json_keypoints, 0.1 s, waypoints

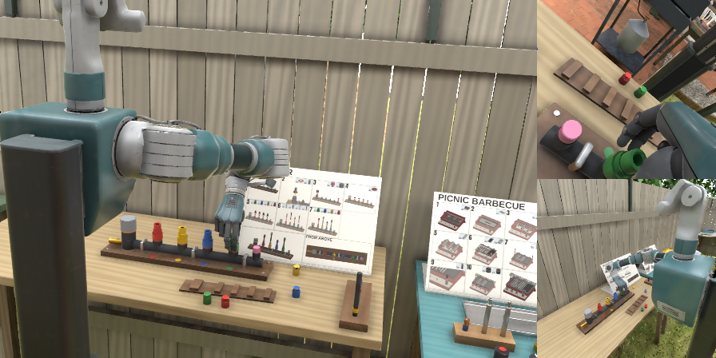R 525 -176 85, 0 0 -100, -100 -5 0, 36, tips 15 21 124, 24 72 125, 6 72 125, -10 41 66, -21 39 60. Base. Camera -869 -568 745, 93 20 -30, 22 -97 5
{"arm": {"points": [525.3, -176.2, 204.5, 553.5, -174.6, 84.5, 497.1, -177.5, 84.6], "thumb": [14.9, 21.0, 124.3], "index": [23.7, 72.3, 125.4], "middle": [5.8, 72.5, 125.1], "ring": [-10.2, 40.7, 66.3], "little": [-21.0, 39.3, 59.7]}, "base": [0.0, 0.0, 0.000]}

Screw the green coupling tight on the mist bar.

{"arm": {"points": [526.2, -174.9, 204.4, 548.6, -174.0, 84.3, 502.4, -176.1, 84.5], "thumb": [14.9, 25.9, 124.3], "index": [23.7, 66.4, 125.4], "middle": [6.3, 66.6, 125.1], "ring": [-10.2, 40.7, 66.4], "little": [-20.8, 39.3, 59.7]}}
